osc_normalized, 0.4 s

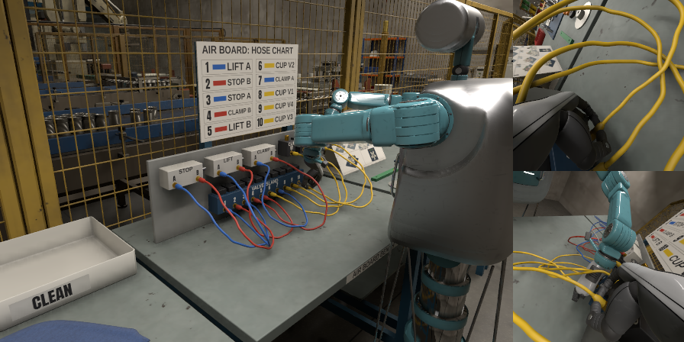R 547 -142 177, 3 0 -100, 0 100 0, 2, tips 18 34 106, 19 57 107, 7 45 63. L 550 -41 40, 29 32 -90, -10 95 30, 2, tips 19 -34 106, 19 -58 107, 7 -45 63. Base. Camera -267 1035 541, 68 -67 -30, -70 -71 0

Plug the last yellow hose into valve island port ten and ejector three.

[0.017, 0.002, 0.012, 0.000, 0.000, 0.000, 1.00, 0.000, 0.000, 0.000, -0.006, 0.013, 0.010, 0.000, 0.000, 0.000, 0.019, 0.006, 0.042, 0.003, -0.060, -0.147, 1.00, 0.000, 0.000, 0.000, -0.002, -0.007, 0.002, 0.000, 0.000, 0.000, 0.000, 0.000, 0.000]
